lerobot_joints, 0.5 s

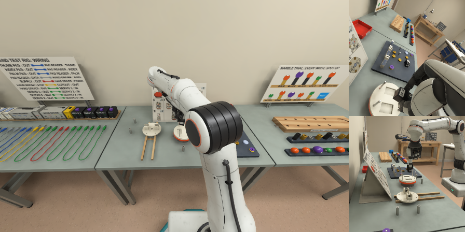R joints -25 24 75 -77 132 80, 583 116 150, -1 0 -100, -25 -97 0, 11, tips 22 44 176, 22 88 178, 10 64 89, -14 60 80, -31 59 72. Torso joints 358. Base. Camera 28 158 620, 78 1 -62, 1 -100 0
{"j1.pos": -24.9, "j2.pos": 24.2, "j3.pos": 75.0, "j4.pos": -77.0, "j5.pos": 132.4, "j6.pos": 79.5, "grip.pos": 8, "thumb_x.pos": 21.5, "thumb_y.pos": 44.0, "thumb_z.pos": 176.2, "index_x.pos": 22.3, "index_y.pos": 88.1, "index_z.pos": 177.7, "middle_x.pos": 9.6, "middle_y.pos": 63.6, "middle_z.pos": 88.8, "ring_x.pos": -14.2, "ring_y.pos": 60.3, "ring_z.pos": 79.9, "little_x.pos": -31.3, "little_y.pos": 59.4, "little_z.pos": 72.3, "t1.pos": 357.7, "forward.pos": 0.0, "left.pos": 0.0, "turn_left.pos": 0.0}

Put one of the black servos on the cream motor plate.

{"j1.pos": -27.9, "j2.pos": 22.5, "j3.pos": 87.5, "j4.pos": -66.8, "j5.pos": 107.8, "j6.pos": 88.9, "grip.pos": 0, "thumb_x.pos": 22.5, "thumb_y.pos": 60.0, "thumb_z.pos": 171.5, "index_x.pos": 24.8, "index_y.pos": 71.9, "index_z.pos": 172.6, "middle_x.pos": 9.5, "middle_y.pos": 63.6, "middle_z.pos": 88.8, "ring_x.pos": -14.4, "ring_y.pos": 60.7, "ring_z.pos": 79.8, "little_x.pos": -30.7, "little_y.pos": 59.4, "little_z.pos": 72.2, "t1.pos": 357.8, "forward.pos": 0.1, "left.pos": 0.0, "turn_left.pos": 0.0}
